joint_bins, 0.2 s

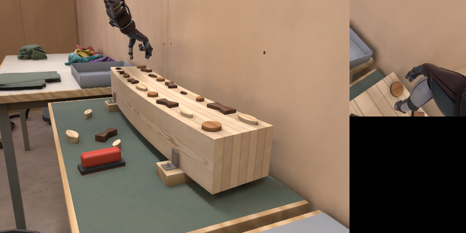R joints 75 32 -99 65 46 -60 83, 643 -220 957, -1 0 -100, 86 -50 0, 56, tips 13 5 105, 20 74 106, 6 74 105, -8 34 55, -18 33 50. Torso joints 791. Base. Camera -438 -1009 1126, 83 47 -31, 50 -87 1

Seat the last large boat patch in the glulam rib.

133 140 129 152 126 117 134 192 128 125 128 128 129 128 128 129 128 128 128 128 128 128 128 128 128 128 128
